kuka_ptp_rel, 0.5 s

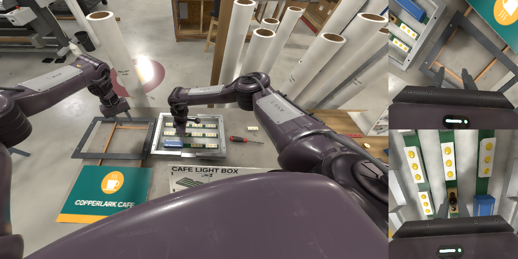R joints 78 14 -109 66 -65 -3 74, 526 -74 907, 0 0 -100, -94 33 0, 21. L joints 94 18 -115 50 -77 22 137, 606 201 1037, -10 -3 -99, -25 97 0, 42. Torso joints 880. Base. Head -17 57. Camera 125 -20 1577, 51 -16 -84, -30 -96 0

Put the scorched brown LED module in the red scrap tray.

R: PTP_REL {A1 0.61, A2 0.55, A3 0.46, A4 1.22, A5 -0.73, A6 -0.11, A7 0.50}
R: GRIP(0.4)
L: PTP_REL {A1 0.03, A2 0.10, A3 0.05, A4 0.17, A5 0.01, A6 -0.07, A7 0.07}
